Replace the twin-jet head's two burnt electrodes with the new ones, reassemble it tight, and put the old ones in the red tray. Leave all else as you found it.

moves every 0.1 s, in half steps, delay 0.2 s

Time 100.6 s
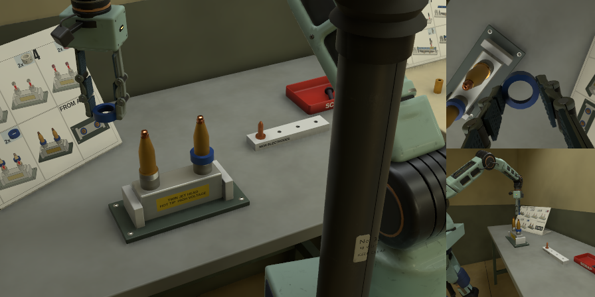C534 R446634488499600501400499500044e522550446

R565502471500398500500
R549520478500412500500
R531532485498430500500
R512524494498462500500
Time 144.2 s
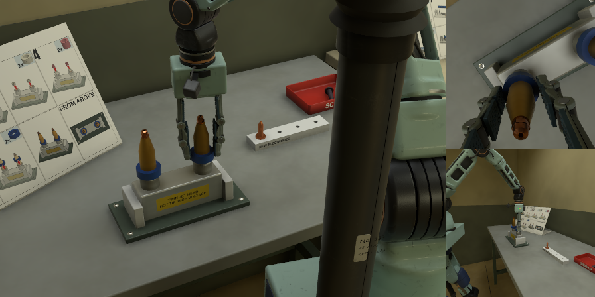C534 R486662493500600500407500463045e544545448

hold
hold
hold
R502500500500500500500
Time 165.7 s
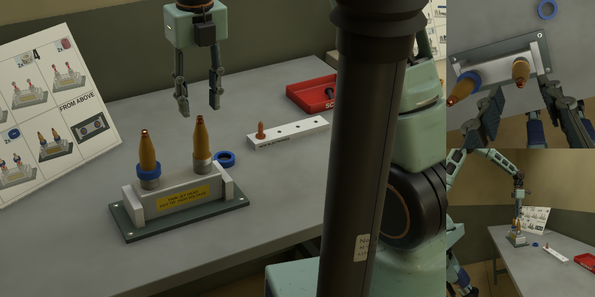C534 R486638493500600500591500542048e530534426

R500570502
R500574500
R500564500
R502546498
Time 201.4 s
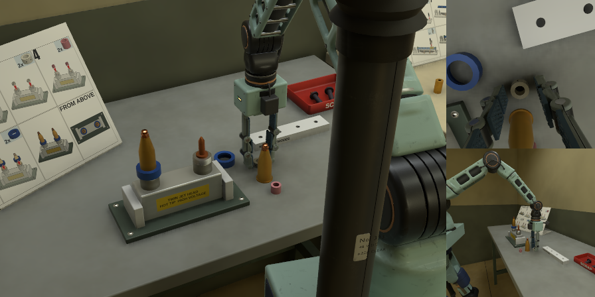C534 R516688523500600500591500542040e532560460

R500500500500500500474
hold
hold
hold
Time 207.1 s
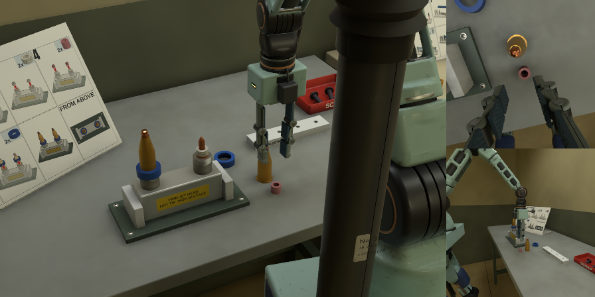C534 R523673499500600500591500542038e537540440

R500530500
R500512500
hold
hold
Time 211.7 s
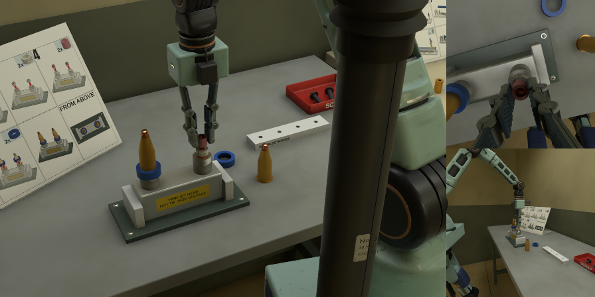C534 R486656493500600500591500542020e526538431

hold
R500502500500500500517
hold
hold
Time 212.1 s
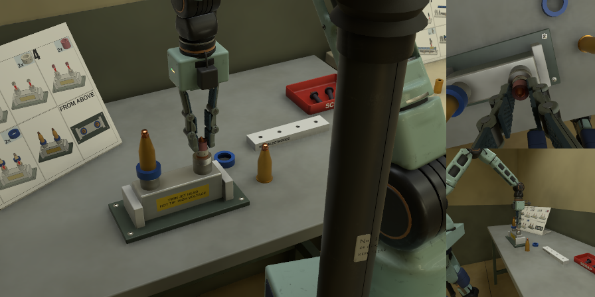C534 R486657493500600500591500542021e525539432

hold
R500496500
R500478500
R502456502500500500510
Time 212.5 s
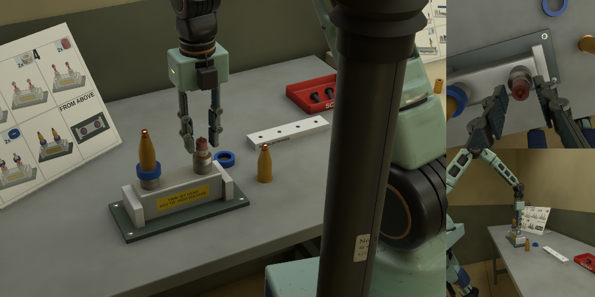C534 R486657493500600500591500542038e525539432

R516448509
R533454517
R561472533
R584494545
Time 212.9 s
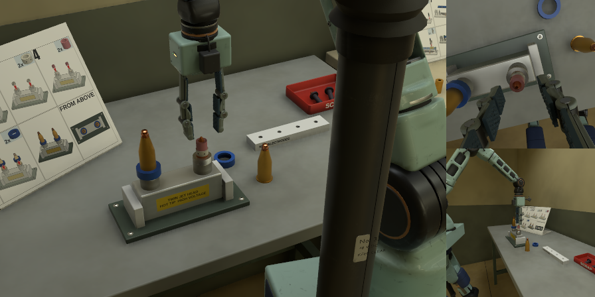C534 R490647495500600501591500542048e529536429

R592518552
R590536550
R578556543
R565570535
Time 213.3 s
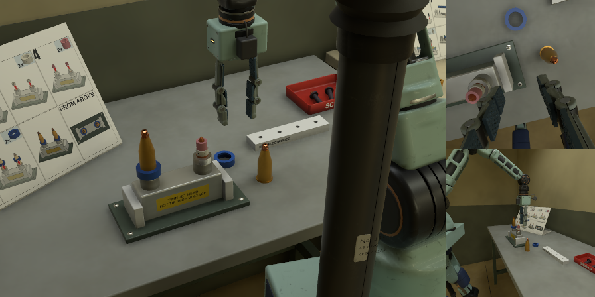C534 R509650505500600500591500542048e535537434

R541566522
R520550509
R506526500
hold
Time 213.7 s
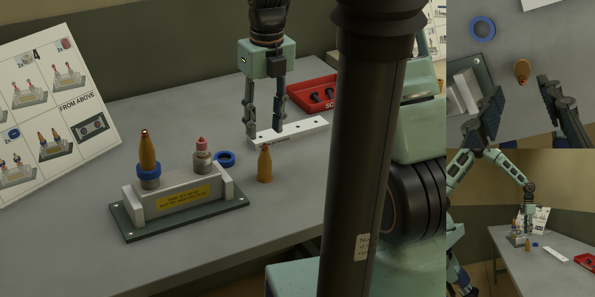C534 R518663510500600500591500542048e536542442

hold
hold
R500516500
R500536500
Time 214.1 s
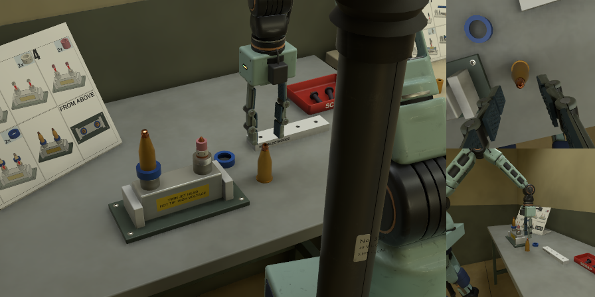C534 R519664510500600500591500542048e536542442

R500558498
R500572498
R500572498
R500566500
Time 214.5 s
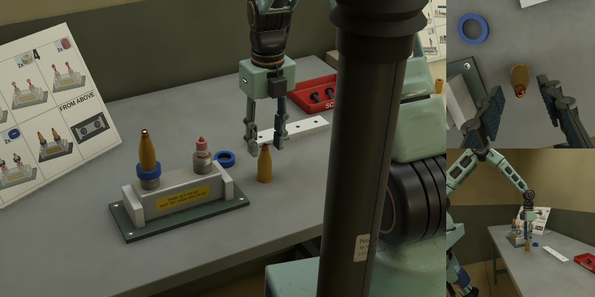C534 R519676510500600500591500542048e534547448

R500546500
R500524500
R500508498
hold
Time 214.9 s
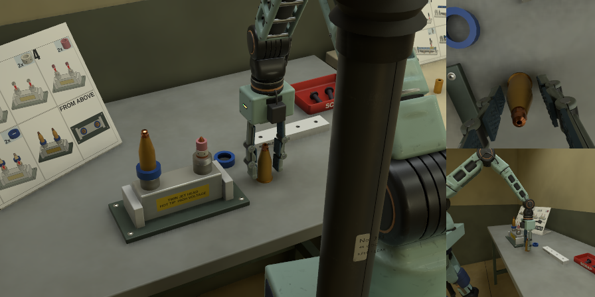C534 R519686510500600500591500542048e533552453

R500500500
R500500502500500500473
hold
hold
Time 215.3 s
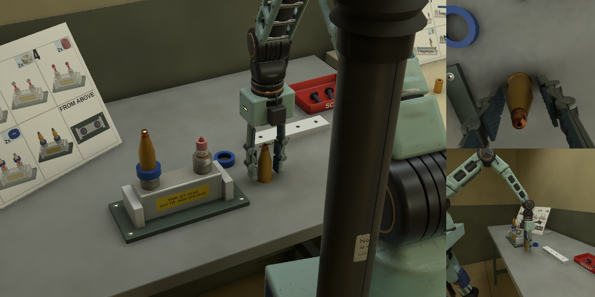C534 R519686510500600500591500542047e533552453

hold
hold
hold
hold
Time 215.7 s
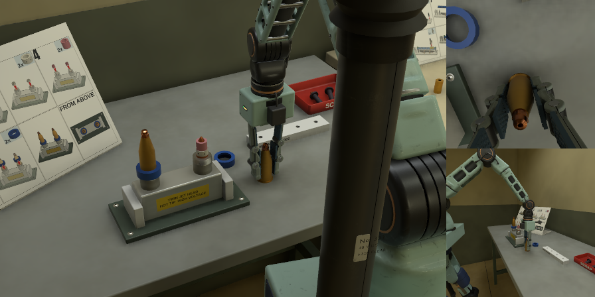C534 R518686510500600500591500542030e533552453

hold
R500478500
R498452498
R492424496
R484406493
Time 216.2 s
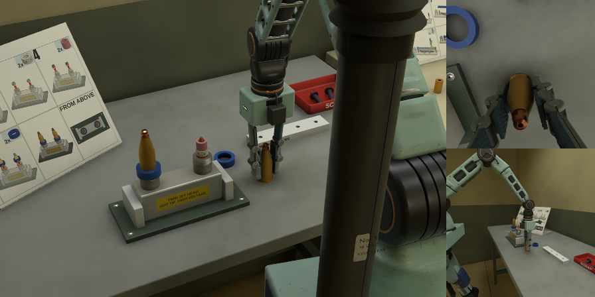C534 R519684510500600500591500542030e534550450

R474398489
R467404483
R455410476
R443418472
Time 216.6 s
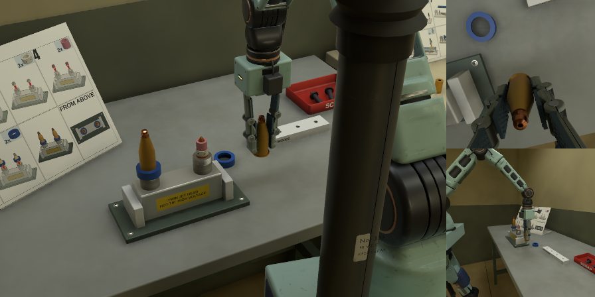C534 R514664508500600501591500542030e535540439

R435430465
R425440463
R420460459
R422482459
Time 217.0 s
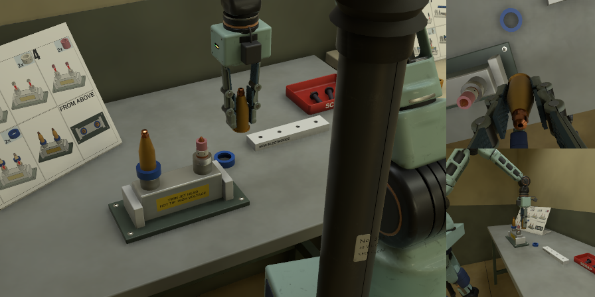C534 R502647501500600501591500542030e533535430

R441506468
R465520481
R486516493
hold
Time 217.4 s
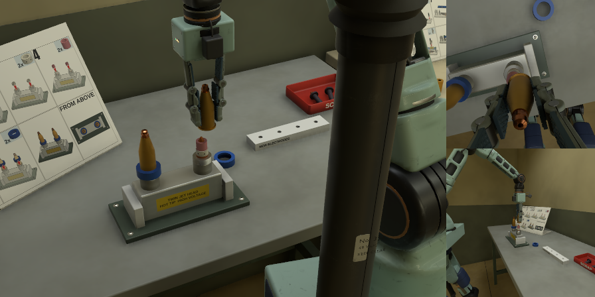C534 R487645493500600500591500542030e528535428

R502498500
hold
R500502500
R500516502
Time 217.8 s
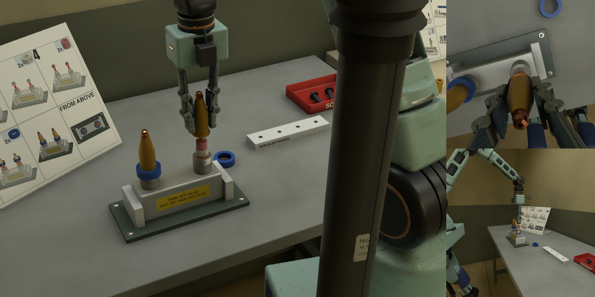C534 R486646493500600500591500542030e528536428

R502530502
R502536500
R500530500
R500518498e488506502
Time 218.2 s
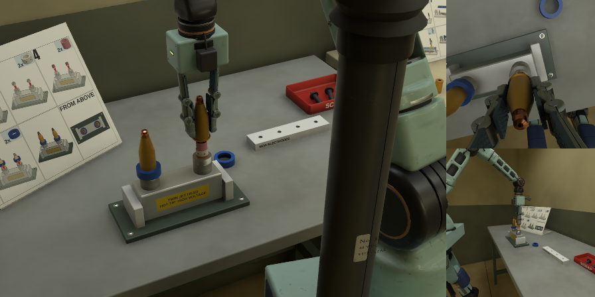C534 R487651493500600500591500542030e527537430

hold
hold
hold
R500500500
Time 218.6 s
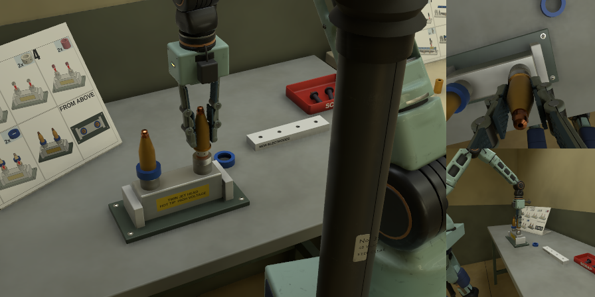C534 R486654493500600500591500542030e526538430

hold
R500502500
hold
R500502500
R500504500
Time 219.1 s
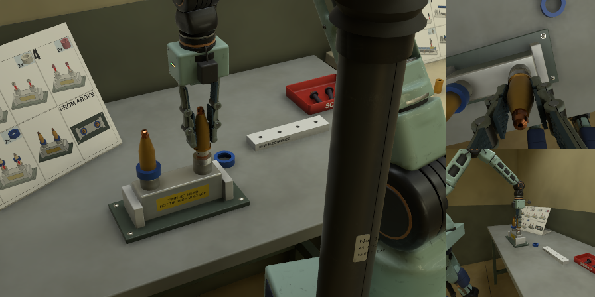C534 R487655493500600500591500542030e525538430

R500504500
R500502500
hold
hold
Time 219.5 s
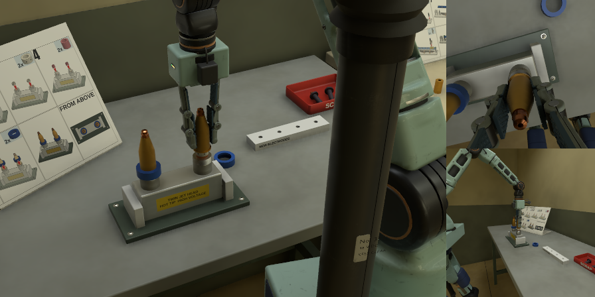C534 R486655493500600500591500542030e525538431

hold
R500490500
R500480500
R500472500
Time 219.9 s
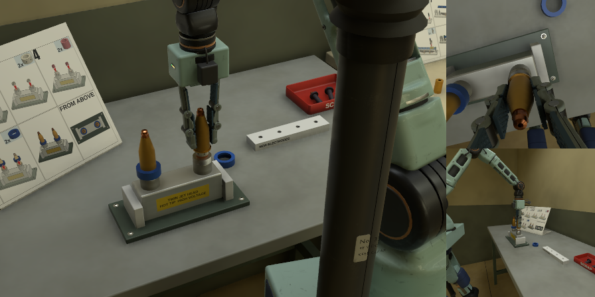C534 R486655493500600500591500542030e526538430

R500474500
R500484500
hold
hold
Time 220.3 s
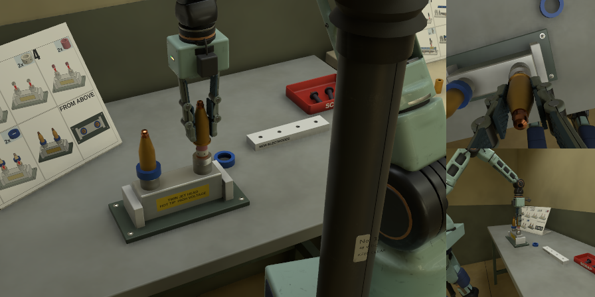C534 R487650493500600500591500542030e527537429

R500512500
R500524500
R500524498
R500514498
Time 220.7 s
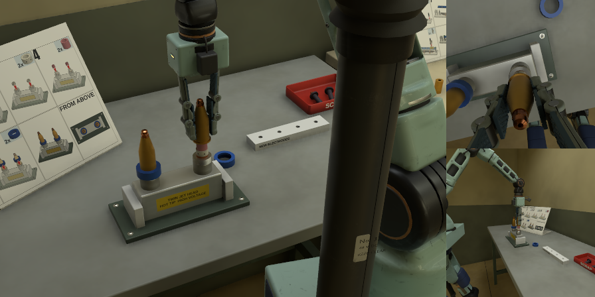C534 R487652493500600500591500542030e526537430

hold
R500500500
R500502500
R500506500
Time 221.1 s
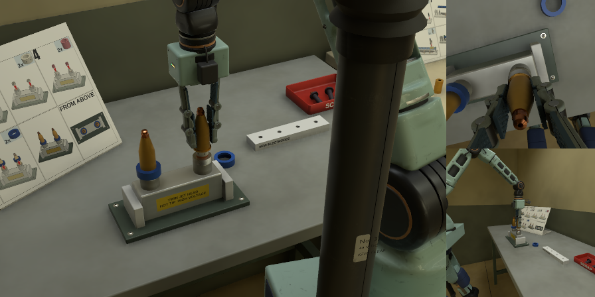C534 R486655493500600500591500542030e526538430

hold
hold
hold
R500506500
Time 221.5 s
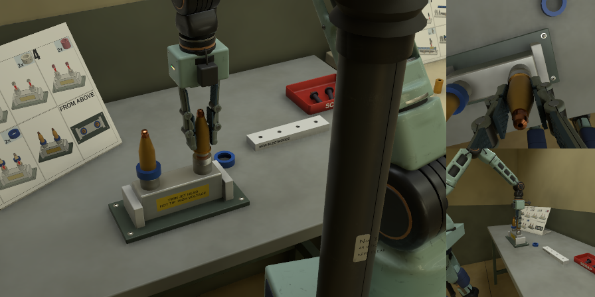C534 R486656493500600500591500542030e525538431

R500514500
R500516500
R500510500
R500506500
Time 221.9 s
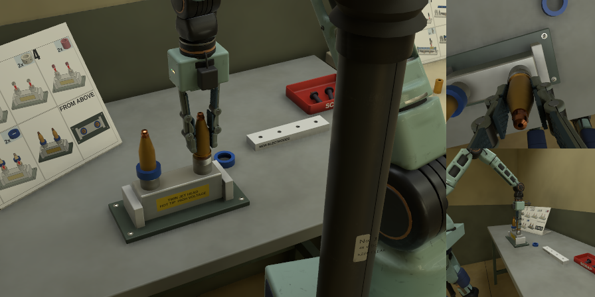C534 R486658493500600500591500542030e525539432

hold
hold
hold
R500500500500500500518
hold
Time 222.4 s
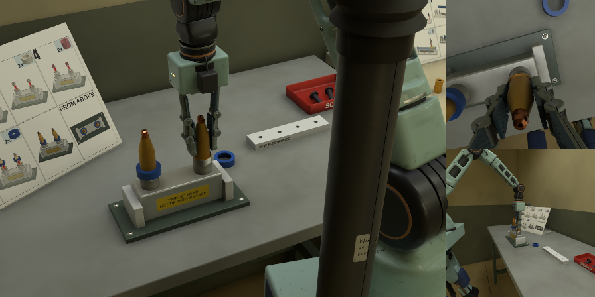C534 R486659493500600500591500542030e524539432

hold
hold
hold
hold
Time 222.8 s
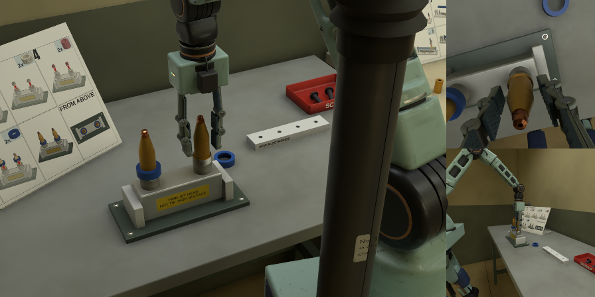C534 R486659493500600500591500542048e524539432

R500488500
R500468500
R500444500
R500420500
R498420504500500500512
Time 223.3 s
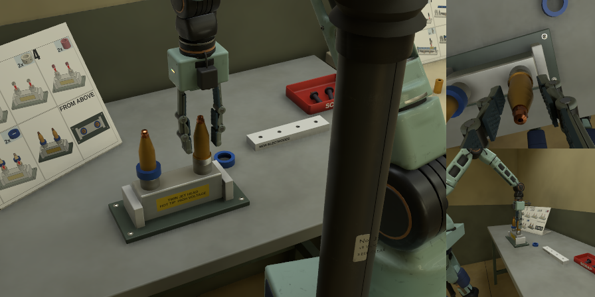C534 R486654493500600500591500542048e526537430

R496438510
R491474528
R484516551
R487550568
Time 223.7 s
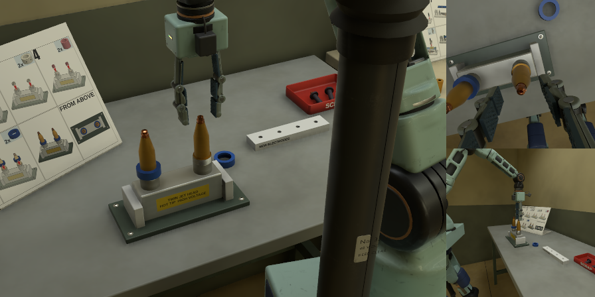C534 R486639495499600501591500542060e528535427

R497566574
R509572570
R519576565
R530580559
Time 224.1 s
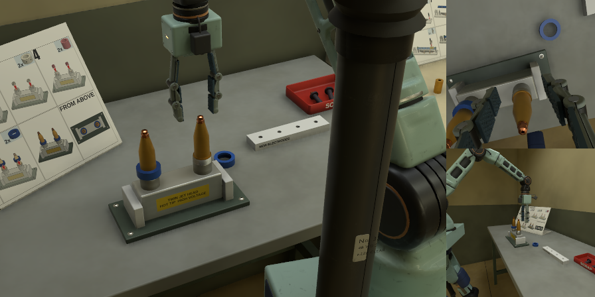C534 R484650509500600499591500542060e522546441

R538580554
R542582544
R543584536
R533576523
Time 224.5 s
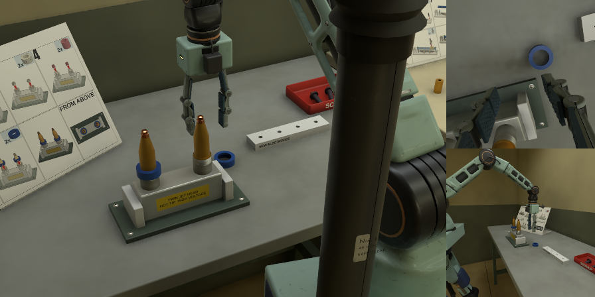C534 R491667521500600499591500542060e522557453

R521558513
R510534504
hold
hold
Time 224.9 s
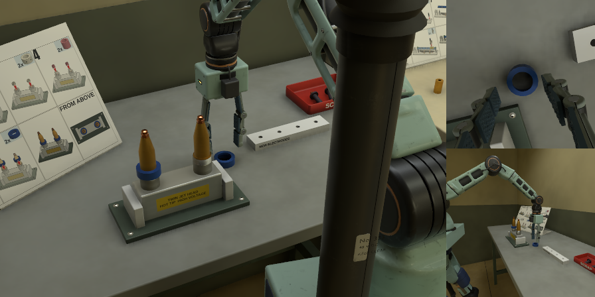C534 R497682526500600500591500542060e523564458

R500500500
hold
R500510500
R500524500
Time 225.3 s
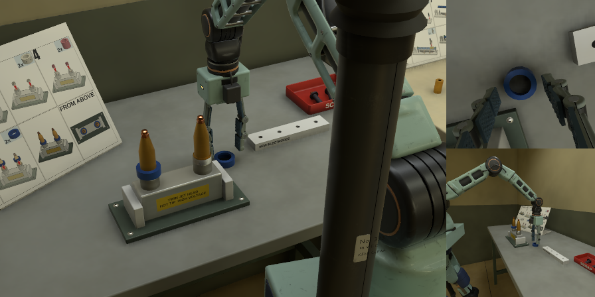C534 R497683526500600500591500542060e523564458

R500532500
R500526500
R500514500
hold
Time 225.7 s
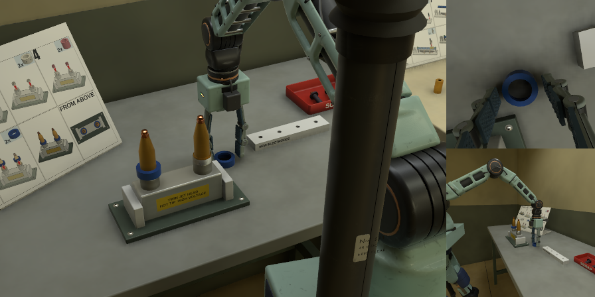C534 R497688526500600500591500542060e523567460

hold
R500500500500500500476
hold
hold
hold
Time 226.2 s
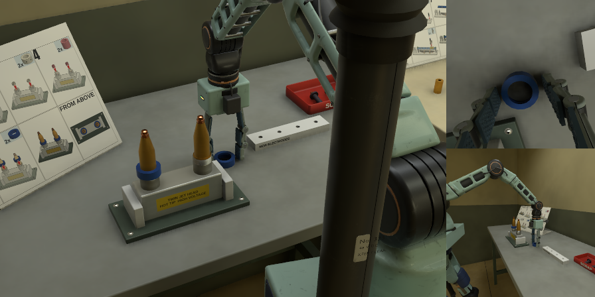C534 R497689526500600500591500542057e522567460

hold
hold
hold
hold
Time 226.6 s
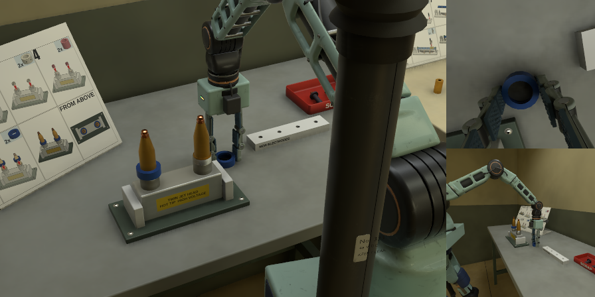C534 R497689526500600500591500542045e522567460

R500478500500478500500
R500456500500454500500
R500438498500430500500
R498430498500412502500
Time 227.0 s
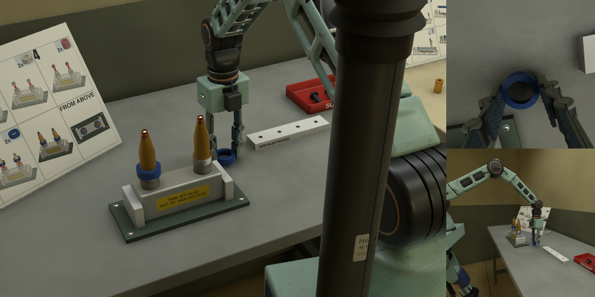C534 R497684526500600500582500557045e524564459

R498424494500404502500
R498424492500404500500
R496426490500404500500
R494428488498404500500
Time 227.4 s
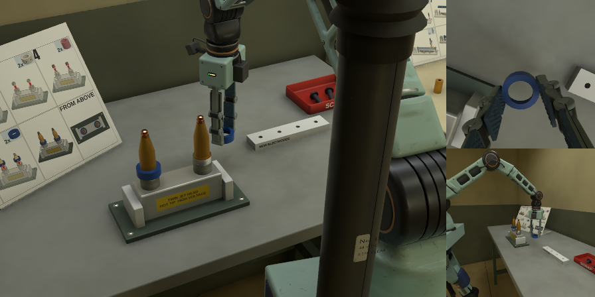C534 R497668525500600501526499596045e532556456

R493426484498400502500
R493428480500402502500
R491430474500402500500
R489432468500402500500
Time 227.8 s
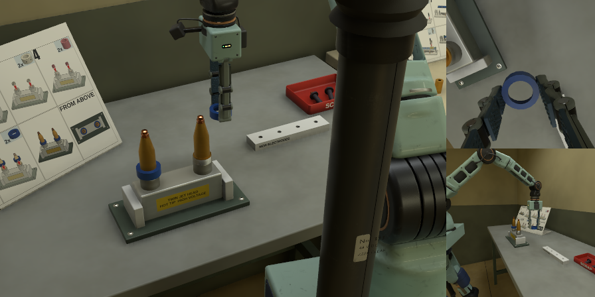C534 R495650520499600501447499585045e539550452

R486438459500402500500
R484446453498404502500
R482454445498402502500
R480464439500400500500
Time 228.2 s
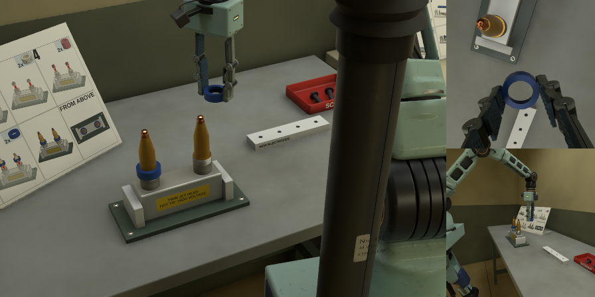C534 R493639512500600500407500536045e544544446

R479480433500402500500
R477494431498406500500
R482512447498420500500
R488520461498436502500e504496494
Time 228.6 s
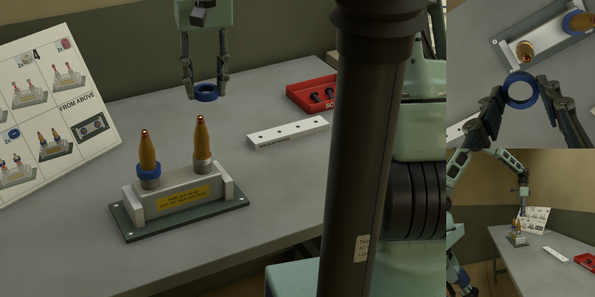C534 R488634498500600500407501464045e548539440

R493516480498464502500
hold
R500500500500498500500
hold
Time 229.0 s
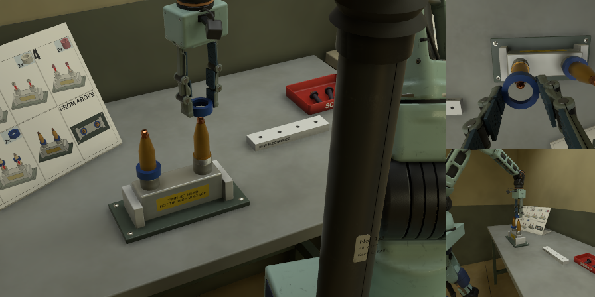C534 R486637493500600500422500437045e548538439

R500504500
R500516502
R500532504
R500546504
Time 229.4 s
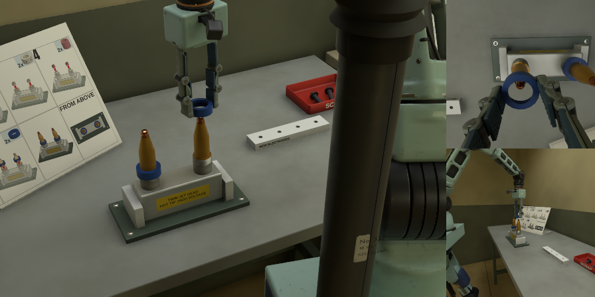C534 R486638493500600500422500437045e548538440

R500554502
R500556500
R500558500
R500556498
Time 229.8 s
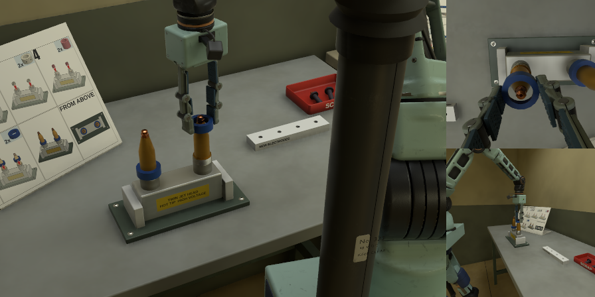C534 R486649494500600499422500437045e547542444

R500554500
R500542500
R500528500
R500512500
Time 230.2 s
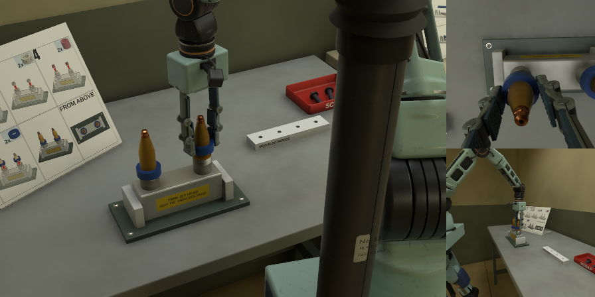C534 R486661494500600499422500437045e546546449

hold
R502500500
hold
hold
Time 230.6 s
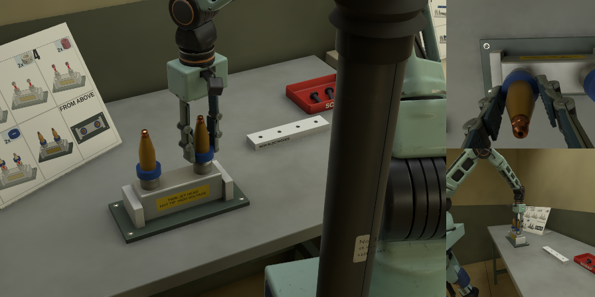C534 R486662494500600500422500437044e545546449

R502502500
R502504500
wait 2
R502504500500548500500
R502504500500598500500
R502504500500616498500
R502504500498618498500
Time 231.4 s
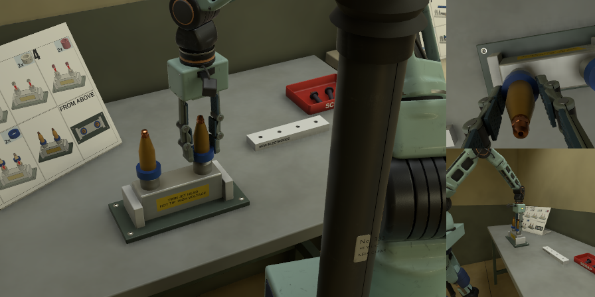C534 R486662494500600500406500467044e543545447

R500504500498618498500
R500504500498616498500
R498506500498616498500
R498506500498618496500
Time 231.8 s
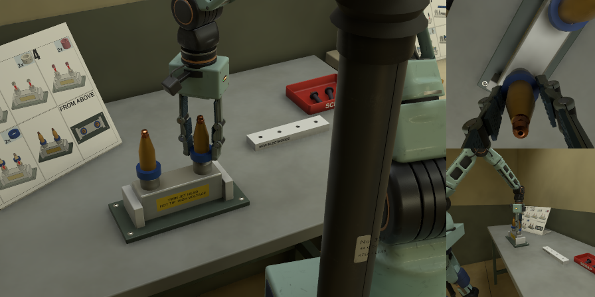C534 R487662494499600500414499552044e537542443

R498506500498616496500
R498506502498616498500
R498506502496614498500
R496506502496616498500
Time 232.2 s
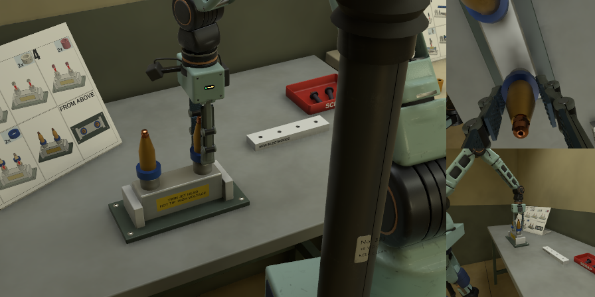C534 R487662493499600501485498599044e532541438

R496506504496616498500
R498506504496618498500
R498504504498616500500
R498504506498620500500
